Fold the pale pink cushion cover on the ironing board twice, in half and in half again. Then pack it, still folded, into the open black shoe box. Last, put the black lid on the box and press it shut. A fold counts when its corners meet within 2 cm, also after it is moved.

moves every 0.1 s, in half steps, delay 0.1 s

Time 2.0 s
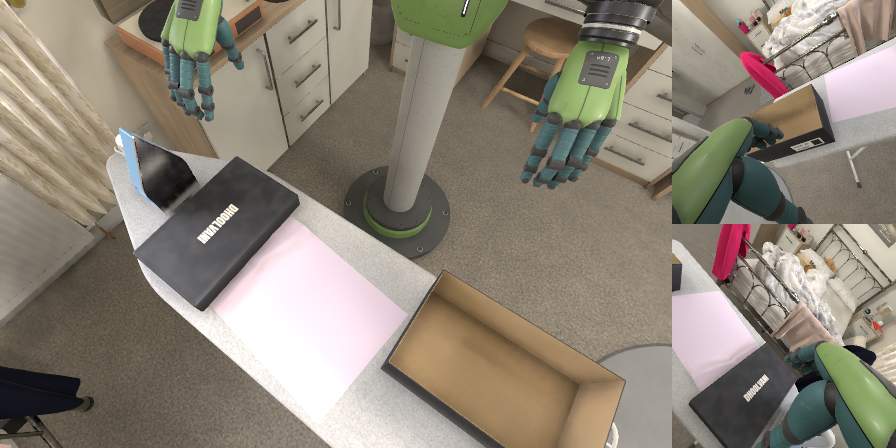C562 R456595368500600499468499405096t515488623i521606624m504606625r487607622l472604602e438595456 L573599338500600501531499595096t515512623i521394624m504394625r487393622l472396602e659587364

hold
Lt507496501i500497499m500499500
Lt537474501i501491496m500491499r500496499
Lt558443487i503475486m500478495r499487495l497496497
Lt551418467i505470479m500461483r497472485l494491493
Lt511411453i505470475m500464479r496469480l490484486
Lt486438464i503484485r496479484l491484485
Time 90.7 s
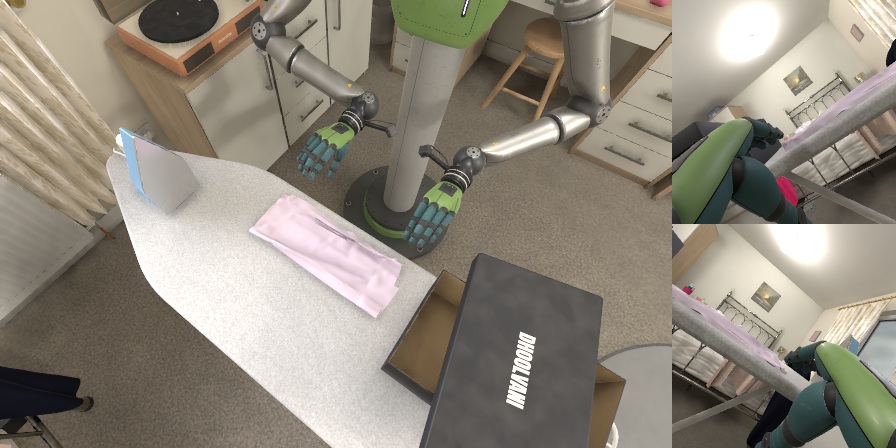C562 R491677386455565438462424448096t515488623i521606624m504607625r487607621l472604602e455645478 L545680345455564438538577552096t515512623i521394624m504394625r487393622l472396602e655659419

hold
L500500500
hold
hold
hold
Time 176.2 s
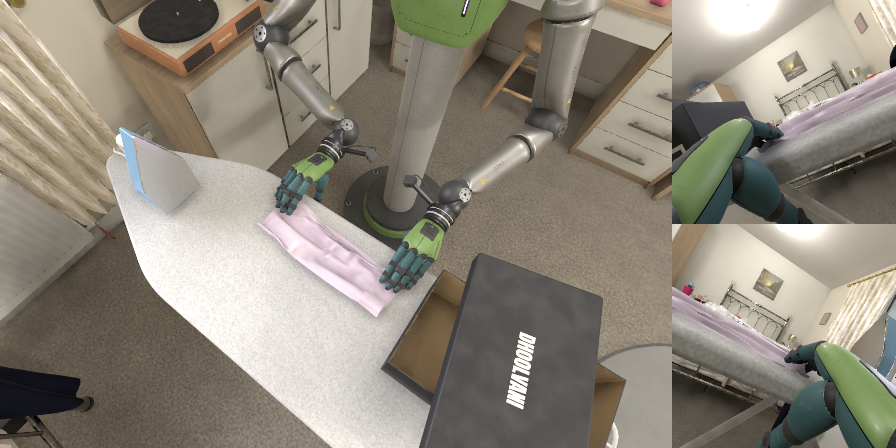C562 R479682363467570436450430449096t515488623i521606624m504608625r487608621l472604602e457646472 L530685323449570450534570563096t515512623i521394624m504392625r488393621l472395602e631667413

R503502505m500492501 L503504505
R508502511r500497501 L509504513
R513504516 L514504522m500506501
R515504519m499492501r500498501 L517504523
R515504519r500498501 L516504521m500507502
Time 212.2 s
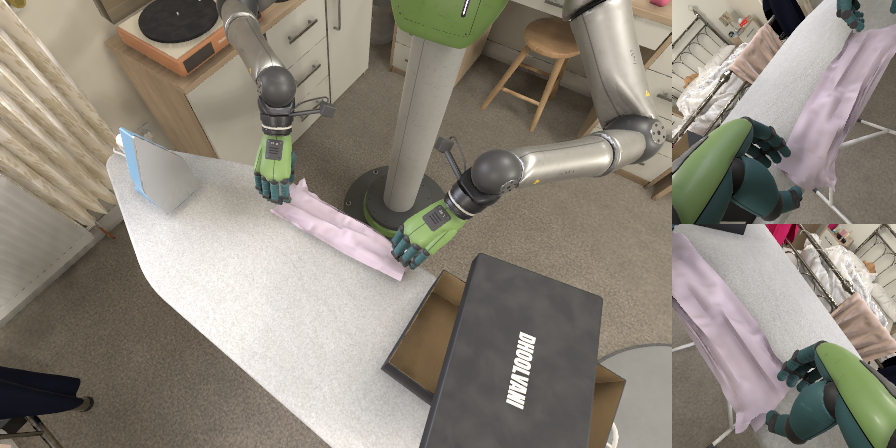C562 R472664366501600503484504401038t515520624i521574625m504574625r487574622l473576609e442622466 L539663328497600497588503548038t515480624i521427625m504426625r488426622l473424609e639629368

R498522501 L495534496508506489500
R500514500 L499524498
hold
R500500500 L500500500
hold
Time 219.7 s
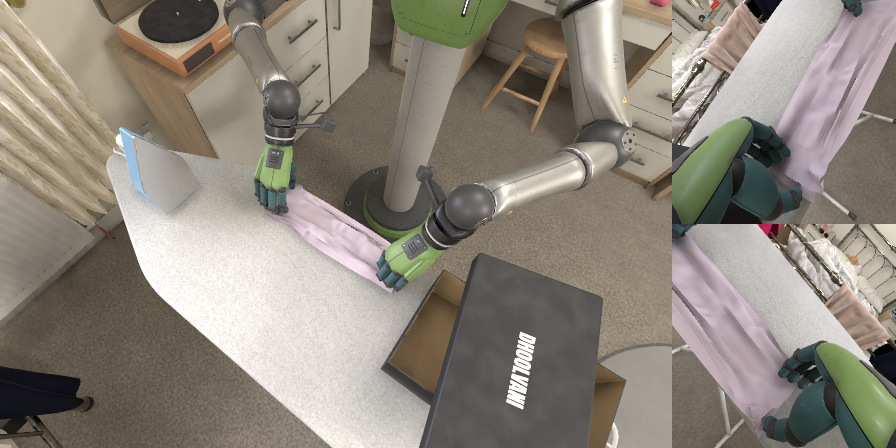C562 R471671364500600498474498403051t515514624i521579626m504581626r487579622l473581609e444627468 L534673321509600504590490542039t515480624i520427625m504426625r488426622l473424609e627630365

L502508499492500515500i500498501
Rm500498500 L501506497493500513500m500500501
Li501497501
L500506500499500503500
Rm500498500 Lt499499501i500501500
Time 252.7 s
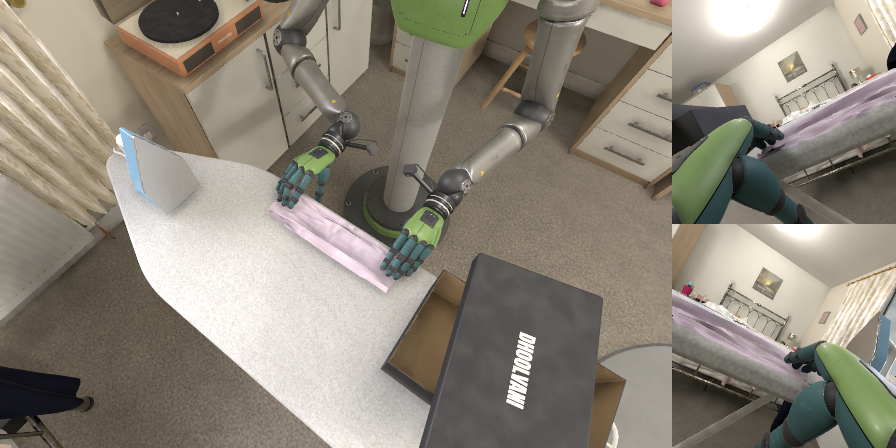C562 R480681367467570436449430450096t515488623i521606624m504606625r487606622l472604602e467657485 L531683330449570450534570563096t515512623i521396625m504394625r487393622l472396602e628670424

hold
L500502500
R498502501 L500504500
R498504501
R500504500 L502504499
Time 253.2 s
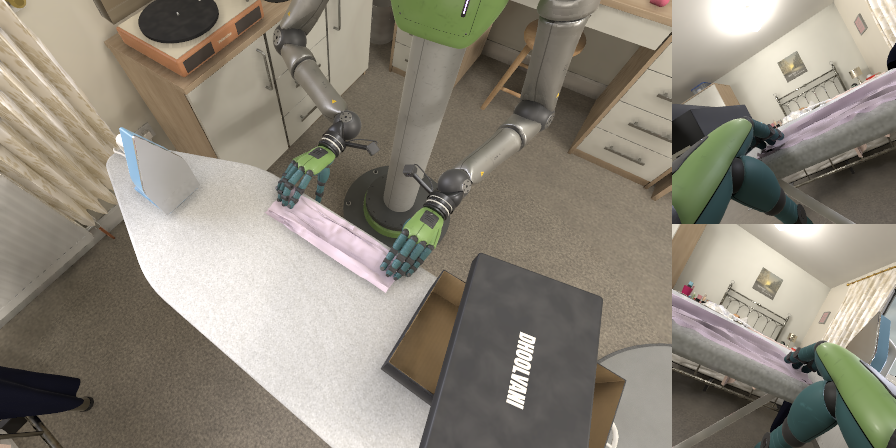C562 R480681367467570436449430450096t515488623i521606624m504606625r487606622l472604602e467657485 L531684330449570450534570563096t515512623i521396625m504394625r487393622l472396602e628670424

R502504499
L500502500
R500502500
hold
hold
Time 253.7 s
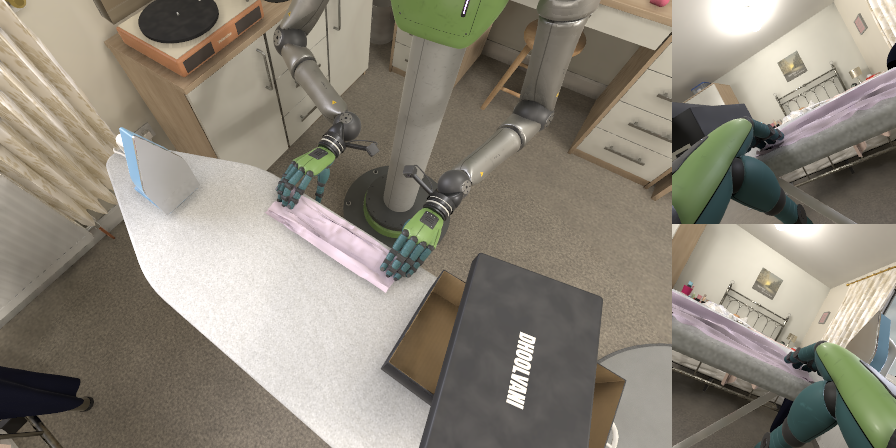C562 R480682367467570436449430450096t515488623i521606624m504607625r487607622l472604602e467657485 L531684330449570450534570563096t515512623i521396625m504394625r487393622l472396602e628670425

Rr501500500
L500502500
R500502500 L500504500
Rm500499501
R499504498r500499499 L500504500
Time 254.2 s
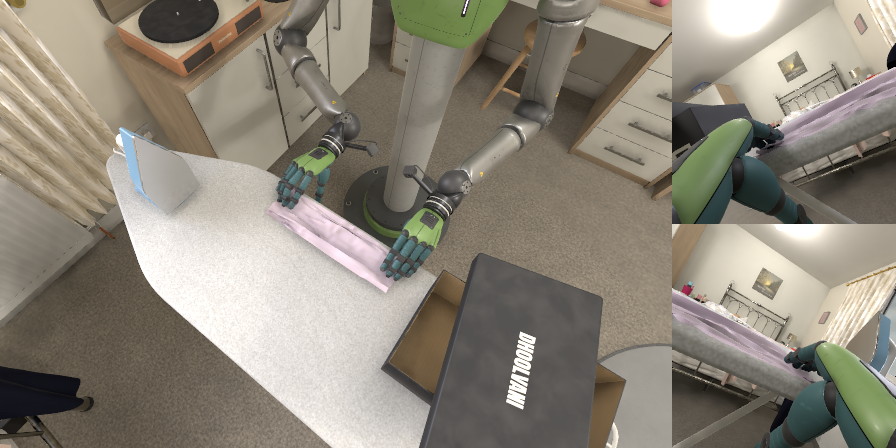C562 R480682367467570436449430450096t515488623i521606624m504607625r488607622l472604602e467657485 L531685330449570450534570563096t515512623i521396625m504393625r487393622l472396602e628670425

Rm500498501
L500504500
R500502500 Lr500501500
Rm500497500r500499501 Lm500502500
Lm500503501
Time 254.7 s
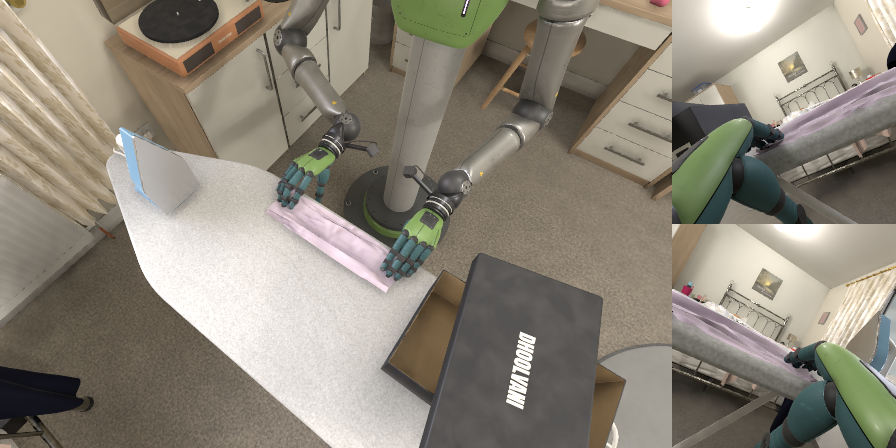C562 R480682367467570436449430450096t515488623i521606624m504608625r488607621l472604602e467657485 L531685330449570450533570563096t515512623i521396625m504392625r487392622l472396602e627671425

Rm500496500
Rr499499501
R502502504m500496501 L504504503m500503501r500502500
R507502510 L507504510m500504501
R510504515m500496501r500498501 L509502513
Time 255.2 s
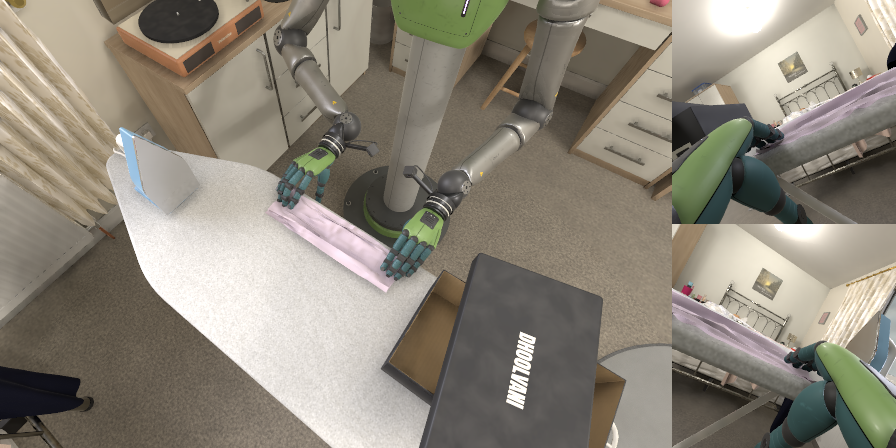C562 R480682368467570436449430450096t515488623i521606624m504607625r487608621l472604602e467657486 L531685330449570450533570563096t515512623i521396625m504392625r487393621l472396602e628671426

R510502515m500495501 L510502515
R507502510 L507504510m500505501
R505504504 Lr501501501
Rm500495501
Rr500497500
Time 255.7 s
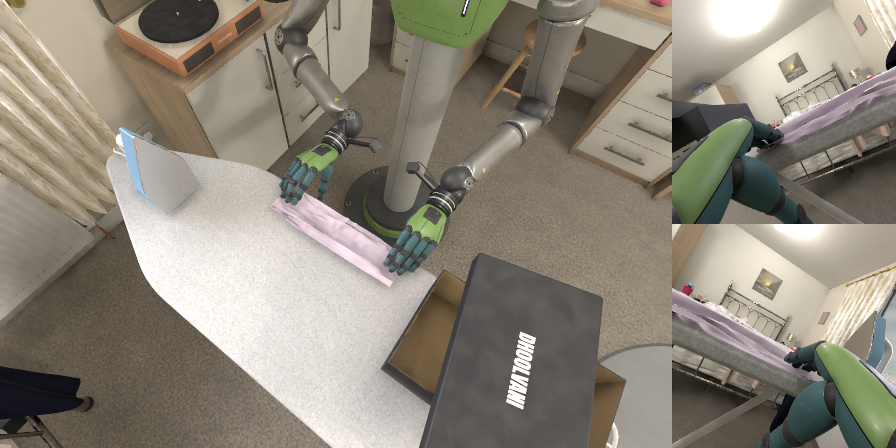C562 R482682370467570436449430450096t515488623i521606624m504607625r487608622l472604602e468658487 L533685333449570450534570563096t515512623i521396625m504392625r487393621l472396602e629671428

L501504502m500506500
R506504506 L504504507
R511502512m500494501 L508504511r500502500
R513504516 L510504515m500506501r499502500
R514504517 L513504516
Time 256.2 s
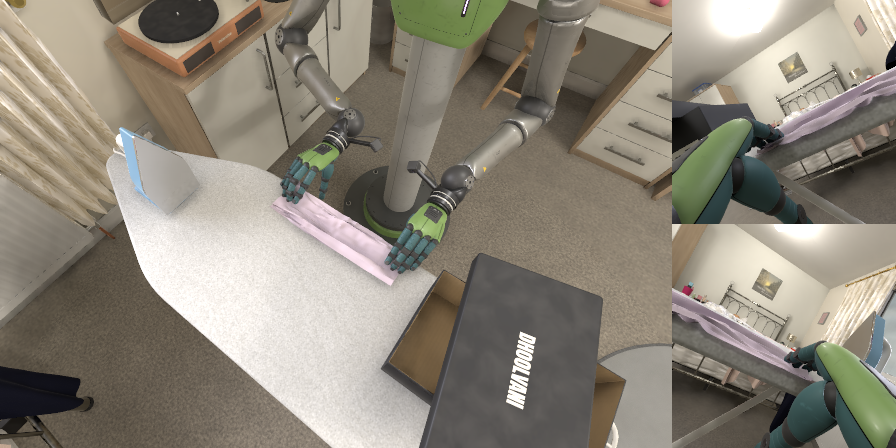C562 R482682371467570436449430450096t515488623i521606624m504607625r488607621l472604602e468658488 L534685334449570450533570563096t515512623i521396625m504393625r488393622l472396602e630670429

R512504518 L513504516
R514504517 L511504517
R508504511m500494501 L508504511
R505504504 Lm499506502r500502501
hold
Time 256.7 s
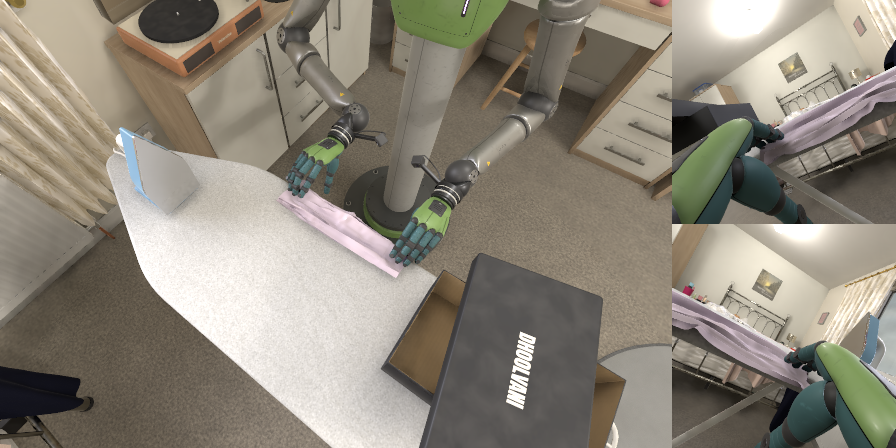C562 R485682375467569436449430450096t515488623i521606624m504607625r488607621l472604602e469659491 L537685338449570450533570563096t515512623i521396625m504393625r488393621l472396602e633670433

hold
Lm499506501
Rr499498501
Rm499493501 Lr500501501
Lm499506501
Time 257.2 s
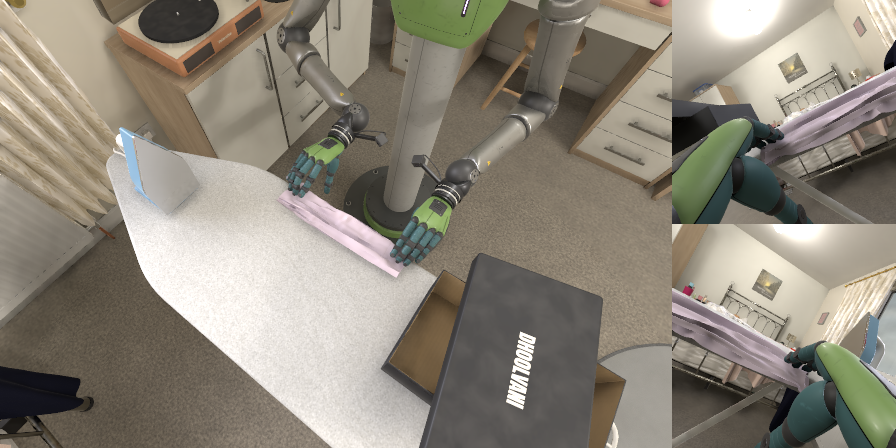C562 R486682375467569436449430450096t515488623i521606624m504607625r488607621l472604602e469659491 L537685338449570450533570563096t515512623i521396625m504393626r488394622l472396602e633670433

hold
Rr500498501 L500504500r499501500
R501496502 L500494500
R501486502t500505501i500499500m500495500l500499500 L501480502t500495502i500501501m499505501l500501500
R500478504t500511501i500494501m501500500r500494500l500495503 L503472505496498500500t500490502i500507501m500500499r500506499l500505503
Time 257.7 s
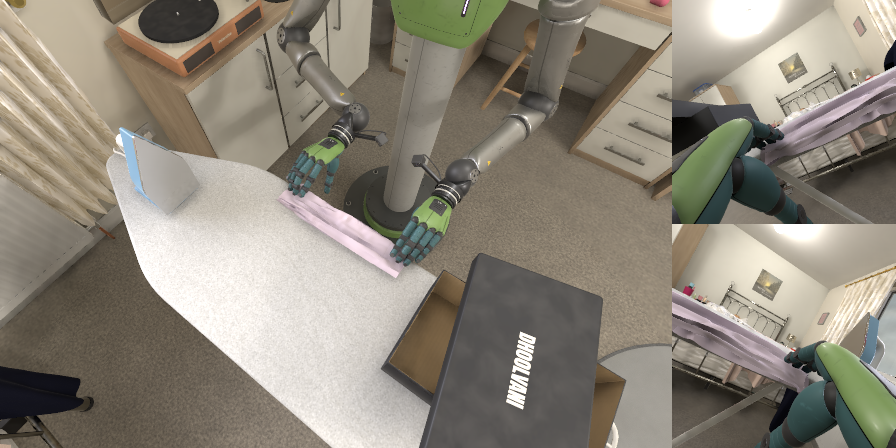C562 R486682375467570436450430450096t515488623i521606624m504605626r487606622l472604602e469659491 L537684338449570450534570563096t515512623i521396625m504395626r487394622l472396602e633670433

R499472507501500502500t500516501i500489501m500504499r500490499l500492504 L506474511488498502500t500486501i500512501m501496499r501511499l500508504
R496474514506500506500t499514501i500491500m500504500r500491499 L509484513482498501500t500489500i500512500r501510499
R496478518508502511500t499513500r500490499l501493503 L511490512479498500500t500491500i500510500r500511500l501507503
R496480522510502515500t500506500i500493499r500488500l501494503 L510492515478498501500t500501500i500499500m500502500r500502500l500502501
R495480525510500515500t500505500i500490500r500488500l500490503e483488507 L510494515476498502500t500495500i500501500m500506500r500502500l500503501
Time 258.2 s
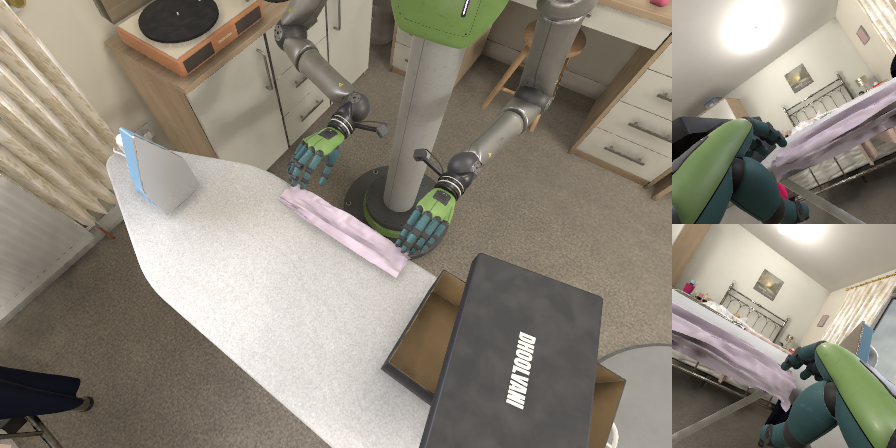C562 R485675378464570439452430447078t515506625i521592626m504606625r487594622l472596607e467658492 L538678340450563441532577555079t515496625i521410626m504394625r488407621l472405607e631671441

R488480525507500510500t500504500i500490500r500495500l500491502e476484511 L511496512477498503500t500497500i500503500m500503500r500503500l500507502
R480480522505500504500t500505500i500502500m500498500r500508500l500504499 L510500510480498506500t500497500i500503500m500506500r500505500
R475480520t500499500i500501500m500499500r500504500l500506498 L510502510480498509500t500497500i500503500m500510500r500505500
R474482519t500501500i500497500m500494500r500495500l499502499 L509502509481500510500i500503500m500512500r500504500e458496532
R477484517i500497500m500490500r500495500l499497500 L510504506482500512500m500512500e477498512
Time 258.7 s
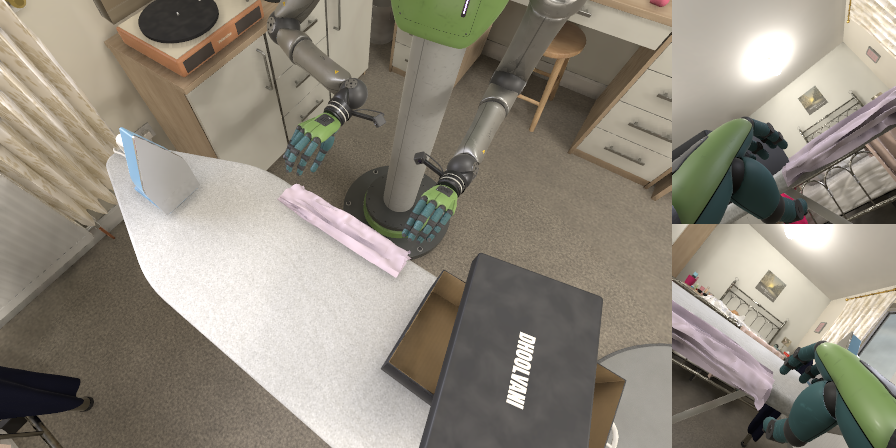C562 R482670384458571443457430443067t515513624i521585626m504605626r487589622l473587610e461654496 L541677343448549430529587540072t515493625i521412626m504401625r487412621l472412609e617671457

R481484515i500496500m500489500r500495500l499499499 L511506503481500515500t500498500i500501500m500499500r500501500e484500504
R482486512m500489500r500497500l499502499 L509504504481500515500t500502500i500499500m500501500e486500499
R483488511m500488500l499503498 L508504502483500514500t500502500e493502492
R489492508m500488500l499505498 L505504502489500508500t500496500i500502500m500504500e498502492
Rt500502500i500498500m500501500l499508498 L503502501495500503500t500489500i500506500m500505500e500502496
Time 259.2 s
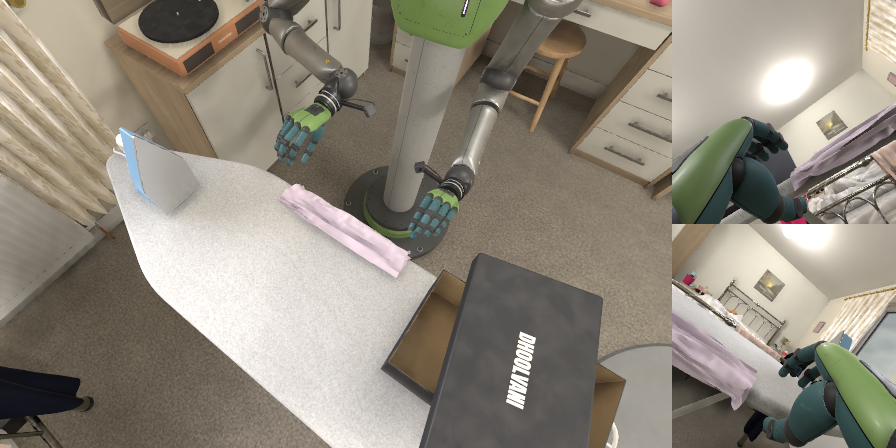C562 R476666389458571443457430443057t515513625i521580626m504589626r487581622l473582611e457650501 L543677344443527423515596522065t515492625i521414626m504411625r487415621l472413609e613670458

Rt500499500i500500499m500501500 Lt501485499i500508500m500505500e499500498
Rt500499500m500499500l500501499 Lt500503500i500499500m500502500
Rt500505500i500498500m500495500l500495500
Rt501511499i500495500m500494499
Rt500499500i500501501m500497500l499500499
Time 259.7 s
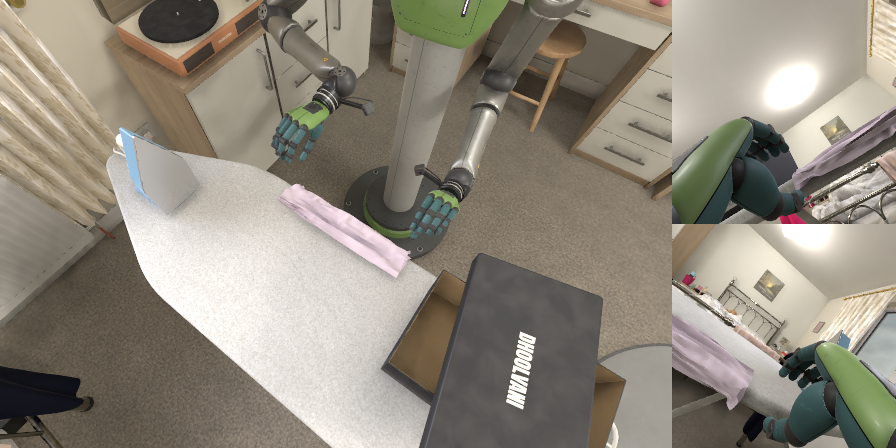C562 R475666389458571443457430443054t515513625i521580625m504585626r487581622l473587610e456649501 L544677344443525422514597520052t515484625i521419626m504416625r487415621l472413609e612671458

Rt500496500i500503500m500498500l500499500 L485502490e498504483
Rl500499500 L463504474e494508460
L455504463e489508447
Rt500499500 L457502462e486506449
L468494470e490504460
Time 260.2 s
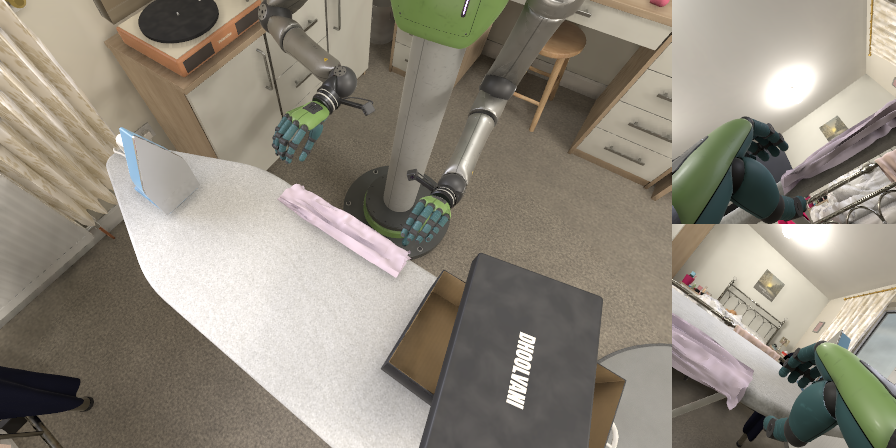C562 R475666389458571443457430443051t515514624i521581625m504581625r487581622l472583609e456649501 L538678340443524422514597520060t515490625i521416626m504415625r487415621l472413609e611672451

L482484483e498502476
L493484492e503502489
hold
hold
hold
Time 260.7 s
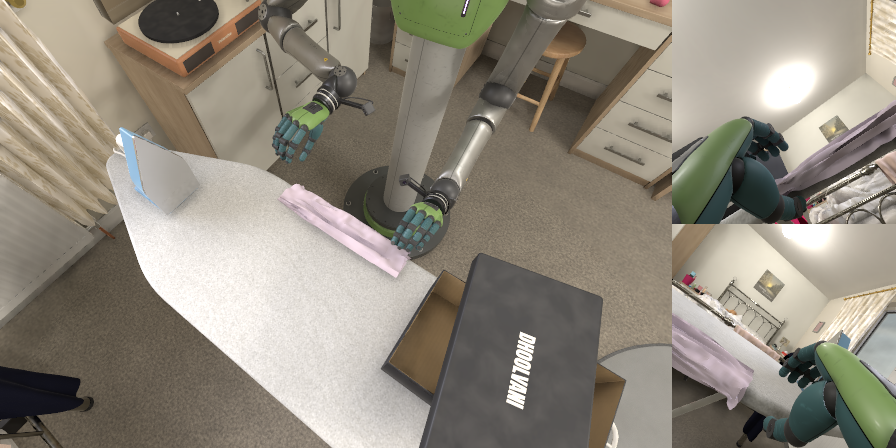C562 R475666389458571443457430443052t515514624i521581625m504581625r487581622l472583609e456649501 L533675335443525422514597520060t515490625i521416626m504415625r487415621l472413609e610672445

L496498502
L494496501e503500496
L495492503e509500495
L498488505e512500498
L499486507e512500501
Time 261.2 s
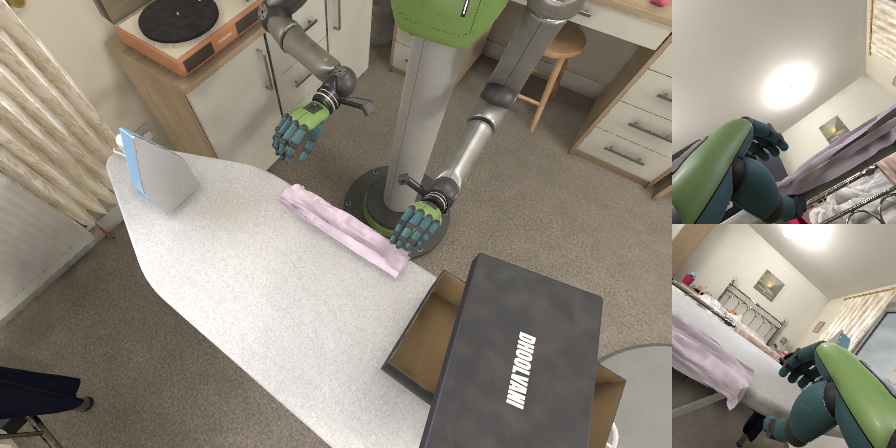C562 R475666389458571443457430443052t515514624i521581625m504581625r487581622l472583609e456649501 L532674335443525422514597520060t515490625i521416626m504415625r487415621l472413609e611672444

L502486504e511500499
L501492502
hold
hold
hold
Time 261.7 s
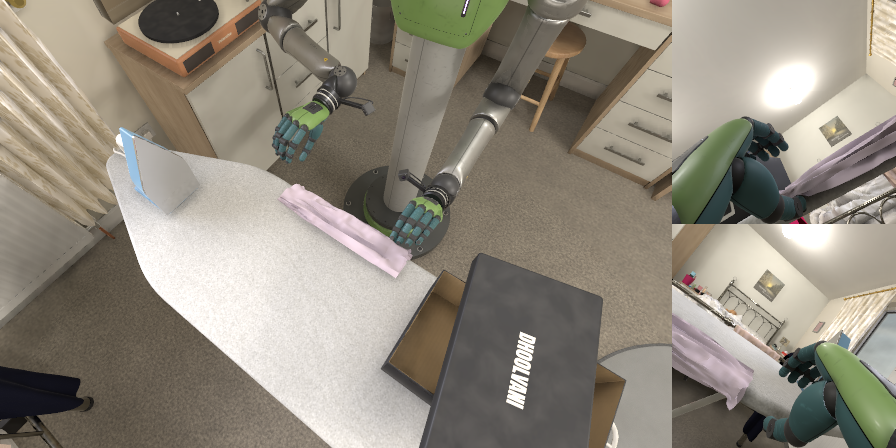C562 R475666389458571443457430443052t515514624i521581625m504581625r487581622l472583609e456649501 L532672336443525422514597520060t515490625i521416626m504415625r487415621l472413609e613672445

hold
hold
L502494499
L504486498
L505484497
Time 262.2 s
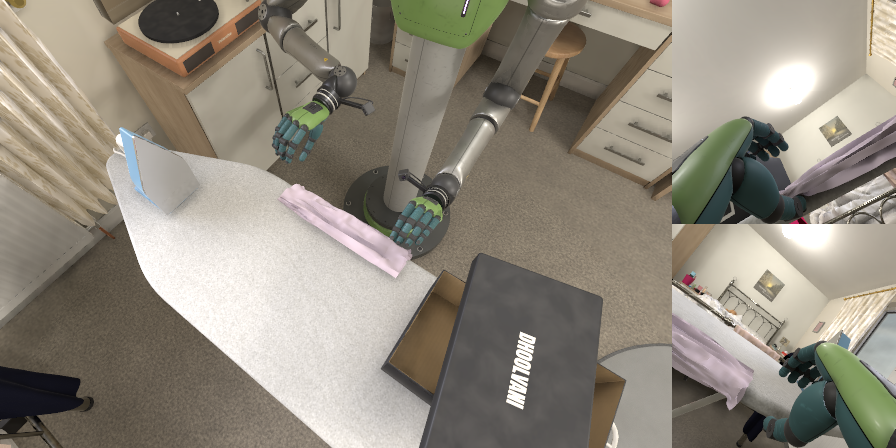C562 R475666389458571443457430443052t515514624i521581625m504581625r487581622l472583609e456649501 L532671336443525422514597520060t515490625i521416626m504415625r487415621l472413609e613672445

L506486494
L508488489
L507490487
L504494491
hold
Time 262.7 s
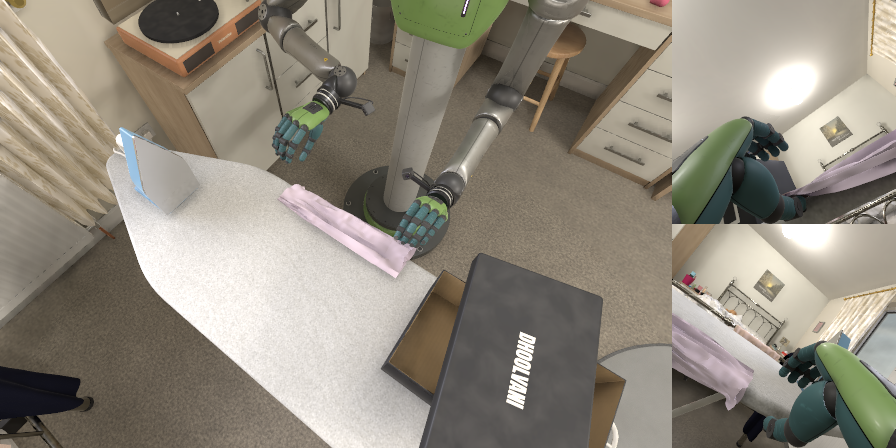C562 R475666389458571443457430443052t515514624i521581625m504581625r487581622l472583609e456649501 L534668335443525422514597520060t515490625i521416626m504415625r487415621l472413609e614673443

hold
hold
hold
Lt500498500i500503500m500504500r500504500l500504500
Lt500497500i500504500m500505500r500505500l500505500
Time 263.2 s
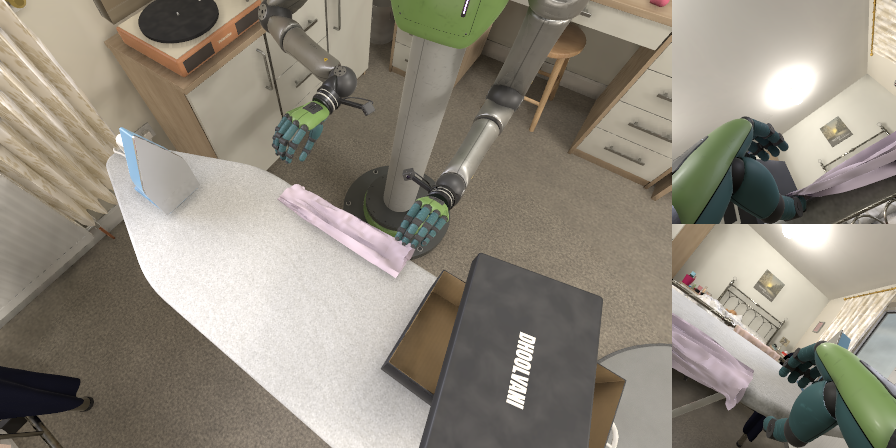C562 R475666389458571443457430443052t515514624i521581625m504581625r487581622l472583609e456649501 L534667334443525422514597520060t515490625i521416626m504415625r487415621l472413609e615673443

Lm500505500r500505500
Lt500496500i500504500m500505500r500505500l500504500
Li500505500m500505500r500505500l500504500
Lt500497500i500505500m500505500r500505500l500504500
Lt500496500i500506500m500505500r500505500l500504500
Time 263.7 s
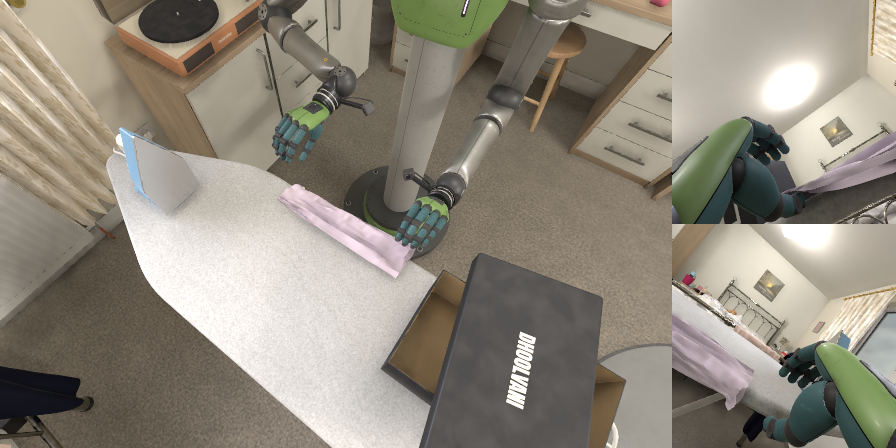C562 R475666389458571443457430443052t515514624i521581625m504581625r487581622l472583609e456649501 L534667334443525422514597520049t515486625i521422626m504423625r487422621l473420609e615673443

Lt500495500i500506500m500505500r500505500l500504500
Lt500495500i500506500m500505500r500505500l500504500
Lt500495500i500506500m500505500r500505500l500504500
Lt500495500i500507500m500505500r500505500l500505500
Lt500494500i500507500m500505500r500505500l500505500
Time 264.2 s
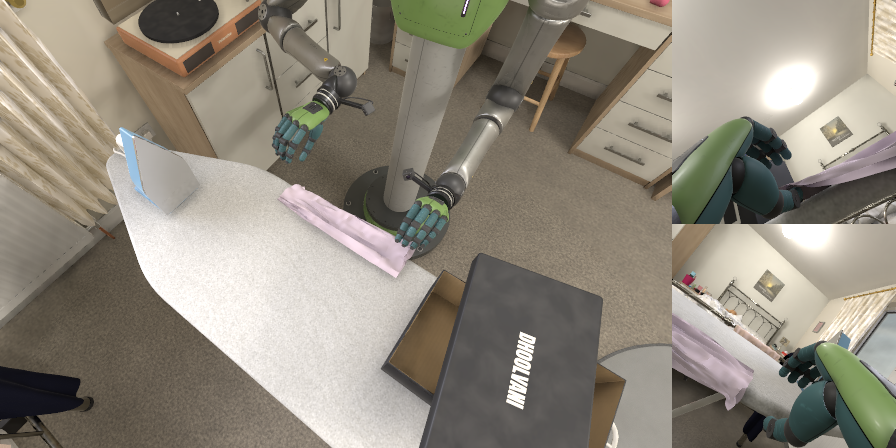C562 R475666389458571443457430443052t515514624i521581625m504581625r487581622l472583609e456649501 L534667334443525422514597520035t515480625i521431626m504431625r488430621l473426609e615673443

Lt500494500i500507500m500505500r500505500l500505500
Lt500494500i500507500m500505500r500505500l500505500
Lt500494500i500507500m500505500r500505500l500505500
Lt500494500i500507500m500505500r500505500l500505500
Lt499494500i500507500m500505500r500505500l500505500
